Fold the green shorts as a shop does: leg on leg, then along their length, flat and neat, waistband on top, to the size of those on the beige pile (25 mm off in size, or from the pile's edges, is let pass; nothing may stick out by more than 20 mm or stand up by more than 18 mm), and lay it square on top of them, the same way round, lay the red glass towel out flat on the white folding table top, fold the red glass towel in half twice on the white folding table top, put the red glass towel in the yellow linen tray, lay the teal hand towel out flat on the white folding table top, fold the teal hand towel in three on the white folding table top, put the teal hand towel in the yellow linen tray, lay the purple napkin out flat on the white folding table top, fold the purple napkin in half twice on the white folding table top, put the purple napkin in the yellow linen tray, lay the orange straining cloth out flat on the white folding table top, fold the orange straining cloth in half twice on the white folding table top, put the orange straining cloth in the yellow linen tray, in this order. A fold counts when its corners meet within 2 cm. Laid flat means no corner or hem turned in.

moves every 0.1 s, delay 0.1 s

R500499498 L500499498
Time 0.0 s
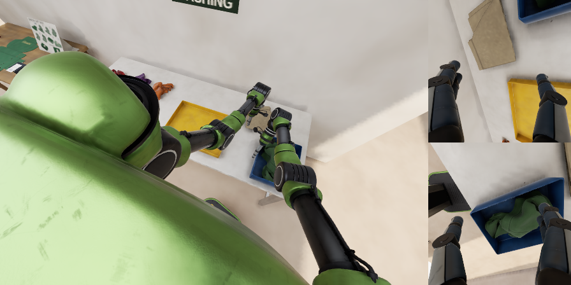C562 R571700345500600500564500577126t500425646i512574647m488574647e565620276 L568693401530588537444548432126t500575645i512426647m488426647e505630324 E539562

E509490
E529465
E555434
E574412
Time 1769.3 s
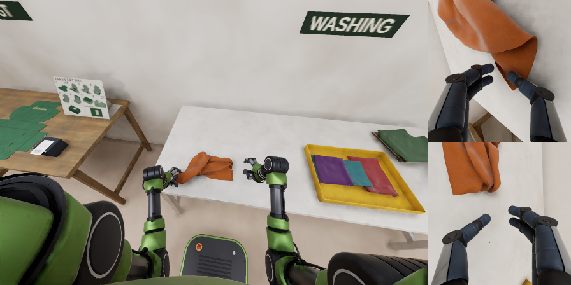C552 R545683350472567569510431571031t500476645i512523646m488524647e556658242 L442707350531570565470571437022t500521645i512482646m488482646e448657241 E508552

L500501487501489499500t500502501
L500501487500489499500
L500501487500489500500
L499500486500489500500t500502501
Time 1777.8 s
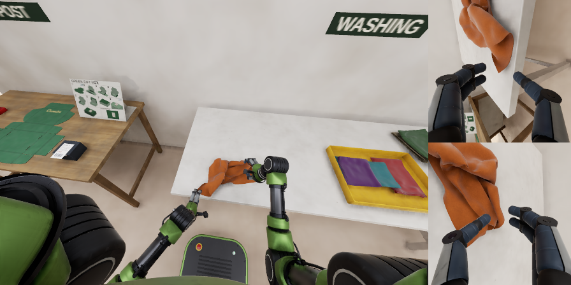C552 R548682353472567569510431571031t500476645i512523646m488524647e558657244 L479701316520556580486583445049t500534646i512468646m488468646e418643214 E508552

L497518498503508499500t500509500i500491500m500491500
L496519500502507499500t500503500i500497500m500497500
L498516502501505499500t500507500i500493500m500493500
L498512502501503500500
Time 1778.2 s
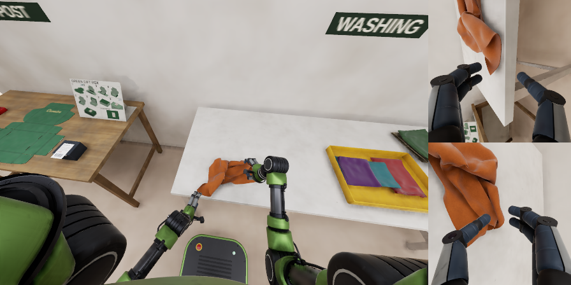C552 R548682353472567569510431571031t500476645i512523646m488524647e559657244 L478708315530552580482585451063t500541646i512461647m488461647e421641208 E508552

L499507501
hold
hold
hold
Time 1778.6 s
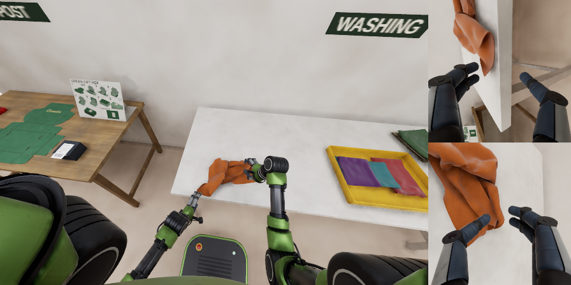C552 R548682353472567569510431571031t500476645i512523646m488524647e558657244 L478711316532552579481586452071t500545646i512456647m488457647e423641208 E508552

L501500502
L501502506t500501500m500499500
L502504511501500500500
L502506514
L503508516
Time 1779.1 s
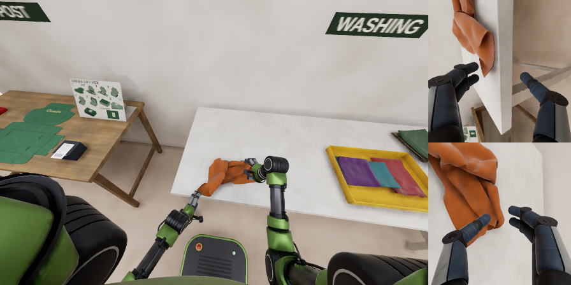C552 R548682353472567569510431571031t500476645i512523646m488524647e558657244 L478712318532552580481586452072t500545646i512456646m488456646e425642209 E508552

L503510514i500499500m500499500
L503512513501500499500
L501514510
L501513507
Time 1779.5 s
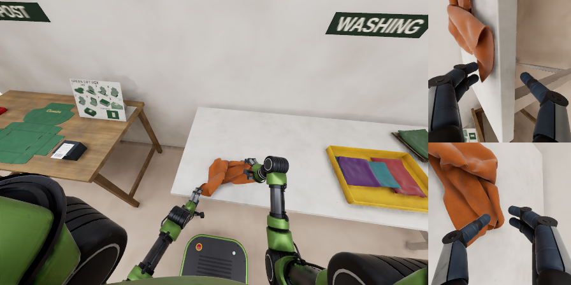C552 R548682353472567569510431571031t500476645i512523646m488524647e558657244 L479715323532551580481586453073t500546646i512456646m488456646e429645212 E508552

L500510503
L500506500
hold
L500501499
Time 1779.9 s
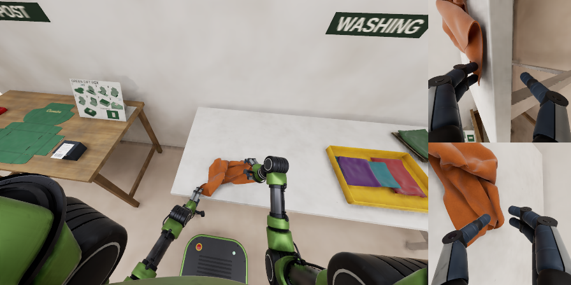C552 R548682353472567569510431571031t500476645i512523646m488524647e558657244 L479719325532550580481587453073t500546646i512456646m488455646e431647214 E508552

hold
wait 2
L500501500
L499502499
L498503498
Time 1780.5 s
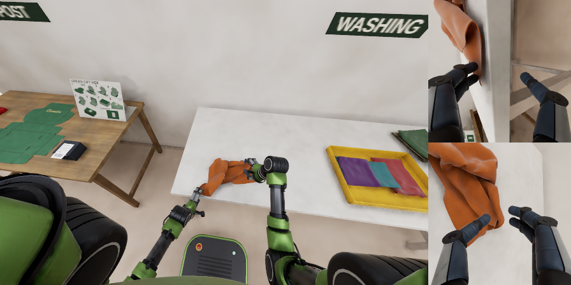C552 R548682353472567569510431571031t500476645i512523646m488524647e558657244 L479720325532550580481586453073t500546646i512456646m488455646e431647214 E508552

L498503496501500501500
L498503494
L498502492
L498501490
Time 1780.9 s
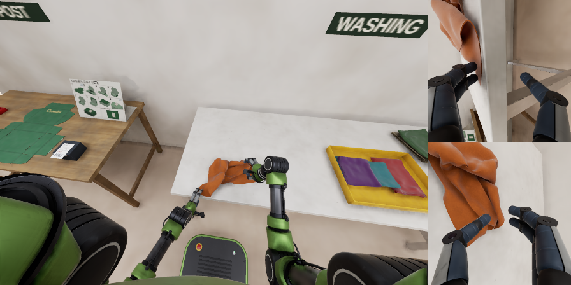C552 R548682353472567569510431571031t500476645i512523646m488524647e558657244 L478721324532550581481587454075t500546646i512454646m488454646e430646214 E508552

L499500490
L499500489m500502500
L499500490i500503500m500503500
L499500490
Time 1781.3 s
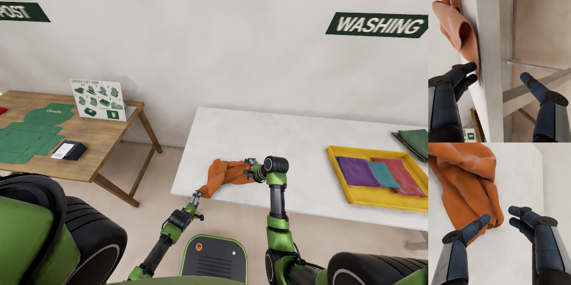C552 R548682353472567569510431571031t500476645i512523646m488524647e558657244 L478721320532550581481587454075t500546646i512453646m488453646e428645212 E508552

L499500490i500501500m500501500
L499500490t500496499i500504500m500504500
L498500490t500500499i500501500m500501500
L498499490t500496499i500504500m500504500
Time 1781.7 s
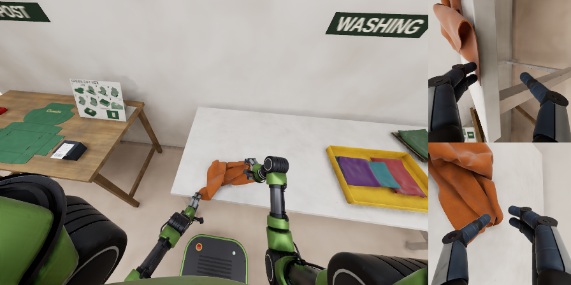C552 R548682353472567569510431571031t500476645i512523646m488524647e558657244 L478721317532550581481587454073t500544645i512454646m488454646e426644211 E508552

L499499490t500502500i500503500m500503500
L499499492
L500500494i500503500m500503500
hold
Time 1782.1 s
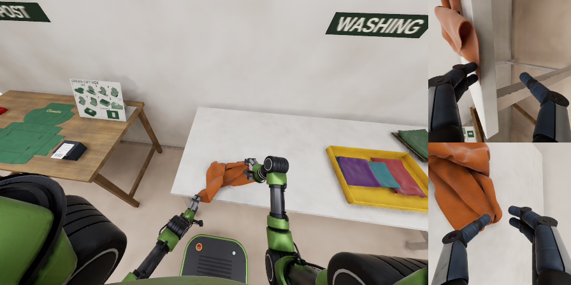C552 R548682353472567569510431571031t500476645i512523646m488524647e558657244 L477721314532550581481587454073t500545645i512455646m488454646e423642210 E508552

L500500498i500503500m500504500
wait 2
Lm500505500
Lt500498500i500502500
L501499501501500499500t500496500i500503500m500504500
L501499502502500498500i500504500
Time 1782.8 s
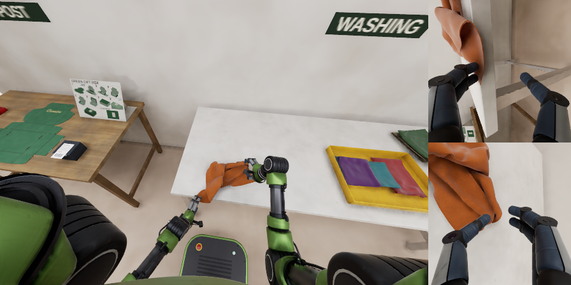C552 R548682353472567569510431571031t500476645i512523646m488524647e558657244 L477721314532550581481587454072t500545645i512457646m488455646e422642209 E508552

L502498503505500497500t500495500i500505500m500505500
L502497504507500497500t500495500i500505500m500509500
L502496504508500497500t500495500i500505500m500511500
L502495504507500497500t500492500i500508500m500512500
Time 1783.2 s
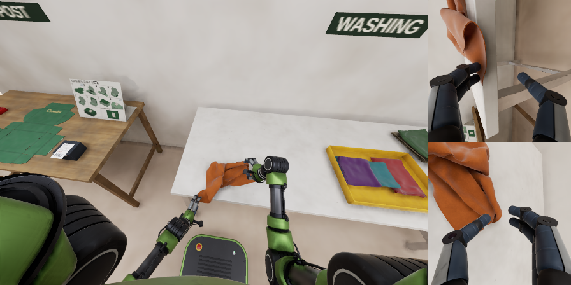C552 R548682353472567569510431571031t500476645i512523646m488524647e558657244 L478720315533545583483589459062t500540645i512461646m488459646e422642209 E508552

L502494503506500497500t500493500m500507500
L502493503t500496500i500503500m500502500
L502493502t500498500i500502500m500503500
L501492502501500499500t500491500i500510500m500510500
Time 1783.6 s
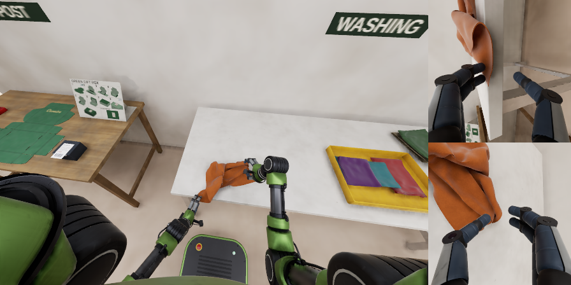C552 R548682353472567569510431571031t500476645i512523646m488524647e558657244 L478718316535537586486593465047t500533645i512468646m488468646e421641209 E508552

L501492501500500500500t500488500i500512500m500512500
L500492501t500488500i500512500m500512500
L501492501499500501500t500489500i500512500m500512500
L501492501498500501500t500498499i500502499m500502499
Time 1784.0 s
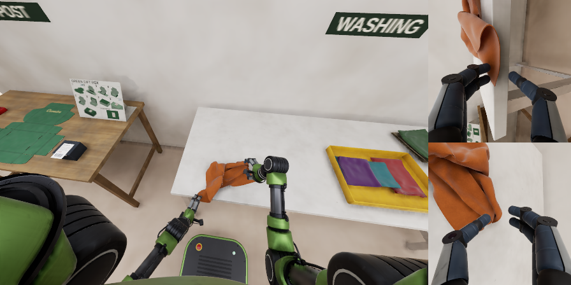C552 R548682353472567569510431571031t500476645i512523646m488524647e558657244 L479715317535537586486593466027t500522645i512478647m488478647e421641208 E508552

L501492500496500501500t500498500i500502500m500502500
L501492500495500502500t500496500i500505500m500505500
L501493500496500502500t500497501i500504501m500504501
L500494500497500502500t500496500i500505500m500505500
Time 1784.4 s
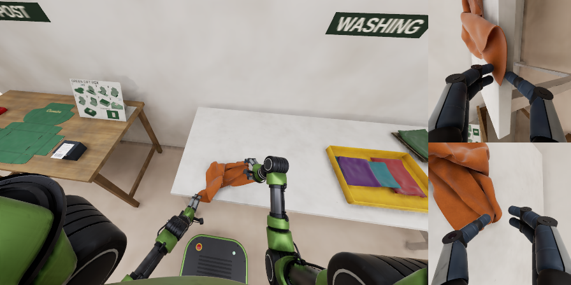C552 R548682353472567569510431571031t500476645i512523646m488524647e558657244 L479713317534541585485591462018t500518645i512483646m488483646e422641208 E508552

L500496500498500501500t500495500i500505500m500505500
Lt500495500i500506500m500506500
Lt500495500m500505500
Lt500495500i500505500m500505500
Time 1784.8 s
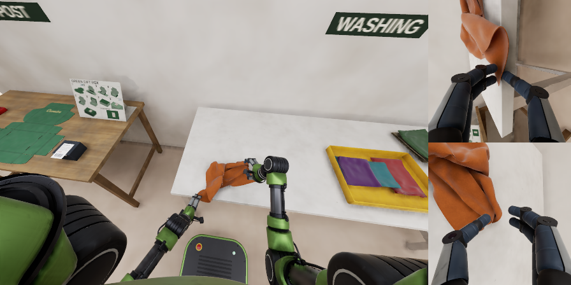C552 R548682353472567569510431571031t500476645i512523646m488524647e558657244 L479711318534544583483590459006t500512645i512489647m488489647e422641208 E508552

Lt500495500i500506500m500506500
Lt500495500i500506500
Lt500495500i500506500m500506500
Lt500493499i500506499m500507499
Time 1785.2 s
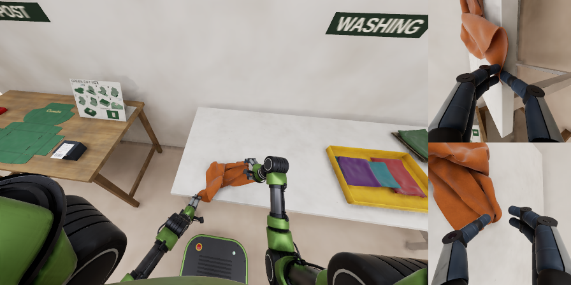C552 R548682353472567569510431571031t500476645i512523646m488524647e558657244 L479711318534544583483590459000t500508646i512494647m488493648e422641208 E508552

Lt500493497i500506497m500507497
Lt500487494i500511495m500512495
Lt500483491i500514493m500516493
hold
Lm500515493
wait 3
R502498499501499499500 L500495501
R505497498502499499500 L500489502
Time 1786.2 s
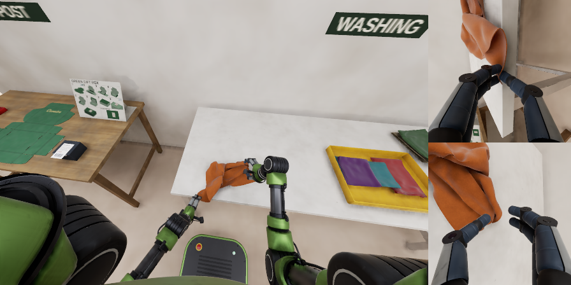C552 R548682353472567569510431571031t500476645i512523646m488524647e558657244 L479711318534544583483590459000t500506646i512496647m488494648e422641208 E508552

R508495498504498498500 L500480505
R510494498504498498500 L501473508t500487494i500512495m500512495
R511493498504499502500 L502469511501501500500t500491496i500509496m500509496
R511492499503501507500 L503468513502502501500t500492497i500508497m500508497
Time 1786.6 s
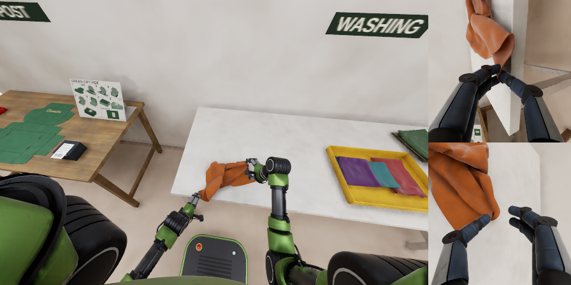C552 R550681352471565571508428569031t500476645i512523646m488524647e559657243 L479705319534544583483590459000t500506646i512496647m488496648e423641207 E508552

R511492500502502510500 L503470515503502501500
R511492500501503511500 L504471517503502501500
R511492501501503512500 L504472518503502501500
R511492501501503512500i500501500 L505472519503502502500
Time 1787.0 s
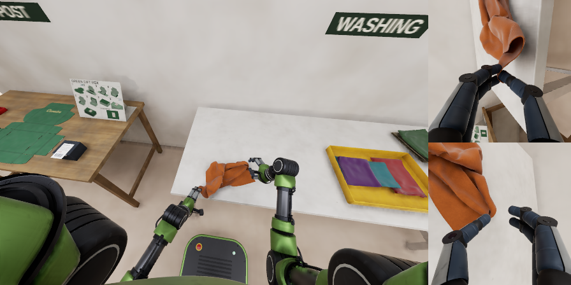C552 R553678353467560573516427567031t500476645i512523646m488524647e559657243 L480695324535542583482591462000t500506646i512496648m488496648e426642208 E508552

R510492502501502512500 L505473519503502502500
R508492502501502511500 L505473520503501501500
R507493502501503511500 L505474520503501501500
R506493502501503511500 L505473521503502501500
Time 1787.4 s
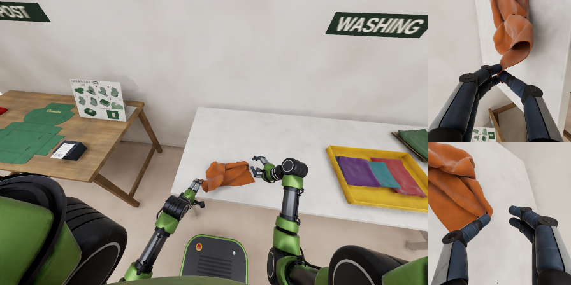C552 R557676353461554574528430566031t500476645i512524646m488524647e560657244 L482685331536540584479591465000t500506646i512496648m488496648e430645212 E508552

R505494502501503511500 L505473520503502502500
R503494502501502511500t500499500m500501499 L504472520504502502500
R502495502501502511500 L504472519505503502500
R501494502500501510500 L504473518505503502500
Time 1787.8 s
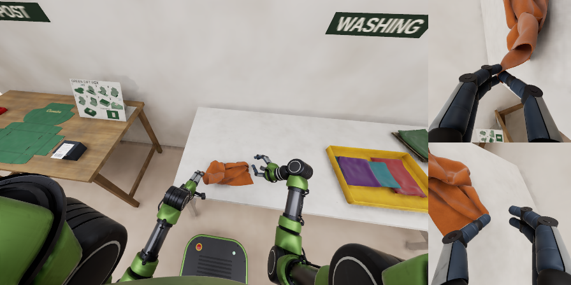C552 R559673354457548576540434564031t500476645i512524646m488524647e560657245 L484676339537538585477592469000t500506646i512496648m488496648e434649218 E508552

R500494502500501509500 L504473518505503502500
R499495502500501509500t500499500i500501500 L505473518505503502500
R499496501500501509500 L505473519505503502500
R498496501500501509500 L505472519506503502500
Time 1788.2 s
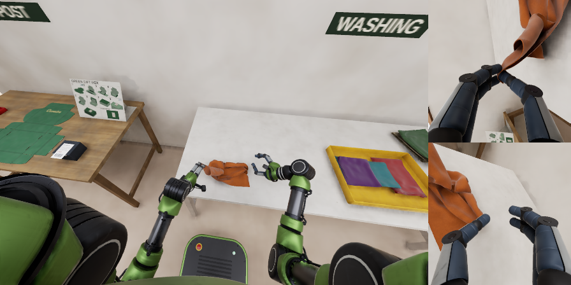C552 R559672355452542577548439563033t500475645i512524646m488525646e561657246 L485667345540534585473593475000t500506646i512496648m488496648e437652224 E508552

R498496501500500509500 L505472519506503502500
R498496502500500509500 L505472519505503502500
R499496502499501509500 L505472519505503502500
R498496502499501510500m500501500 L505472519505503502500
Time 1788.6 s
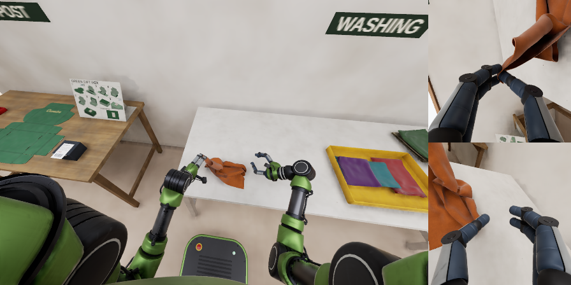C552 R558670356448537577555445563034t500474645i512525647m488525646e562656247 L487657352542530586470594482000t500506646i512496648m488496648e440654232 E508552

R498496501500501510500 L505472518506503502500
R497496501500501509500 L504472518506503502500
R497496501500501509500 L504472518505503502500
R497496501500501509500t500499500i500501500 L504472518505503502500
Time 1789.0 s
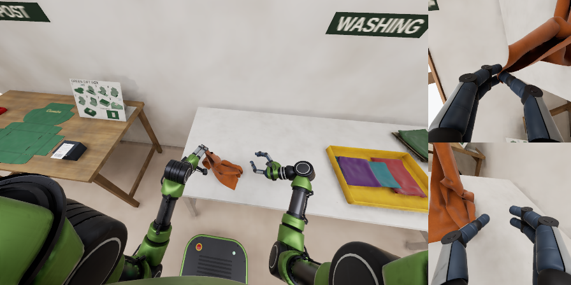C552 R557669357445531578562452563034t500474645i512525647m488525646e562656247 L489647359545525586467594490000t500506646i512496648m488496648e444656240 E508552

R498497502500501509500 L504472518505503502500
R498497502500501509500 L504472517506503503500
R497497502500500509500 L504472517506502502500
R496497501499500509500 L504471516506503502500
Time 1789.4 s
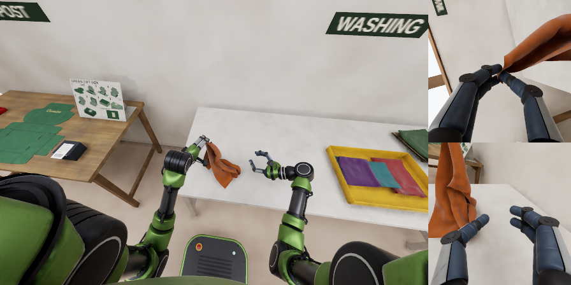C552 R557668358443526578567459562035t500473645i512526647m488525646e563656248 L491637366547521585464593497000t500507646i512496648m488496648e447657250 E508552

R496497501499500509500 L503471516505503502500
R496497501499500508500m500501500 L503471516505503502500
R496497502499500507500 L503471516506502501500
R496496502499500506500 L503471516506502501500
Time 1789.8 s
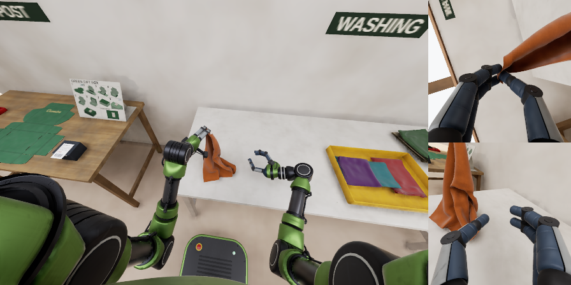C552 R555667359441520578571468562036t500473645i512526647m488526646e563656248 L492627372550517585462592504000t500507646i512496648m488496648e451657260 E508552

R496496502499499506500 L503470515506502501500
R495496502499499506500 L503470515506502501500
R495496502499499506500 L503470515506502501500
R494497502499499506500 L503470515506503502500
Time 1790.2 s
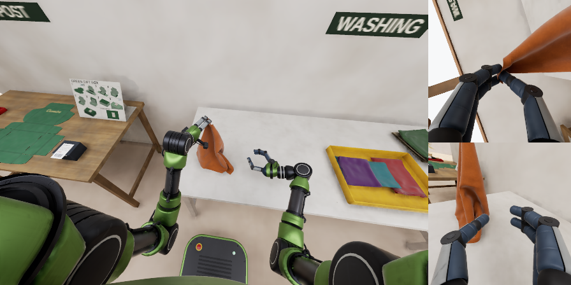C552 R554666360439517577573474563036t500473645i512526647m488526646e564656250 L493617377552512585461591511000t500507646i512496648m488496648e453655269 E508552

R494497502499499506500 L503469514506503502500
R494497502499499506500 L503469514505503501500
R493496501499500506500 L503469514505502501500
R493497501498500506500 L502470515506502501500
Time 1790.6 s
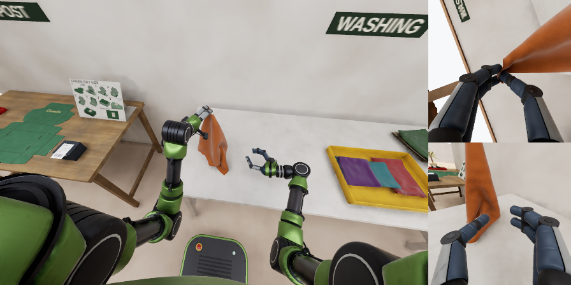C552 R552665361437513576574480564036t500473645i512526647m488526646e564656251 L495607383554507584460590519000t500507646i512496648m488496648e456653279 E508552

R492497501498499506500 L502470514506502501500
R492497502499499506500 L503469514506502501500
R492497503499499506500 L503468513506502501500
R492497503499499506500t500499500i500501500 L503469513506502501500
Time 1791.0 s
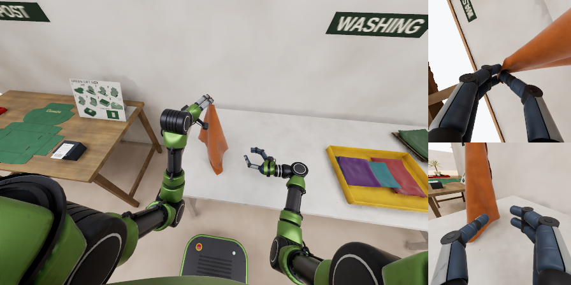C552 R549664361436510576575487565036t500473645i512526647m488526646e564656251 L496596388557502582459588526000t500507646i512496648m488496648e458649289 E508552

R492497502499499506500 L503469512506503501500
R492497502499500506500 L503468512506503501500
R491497502499500506500 L502468512506502501500
R492497502499499505500 L502469511505502501500
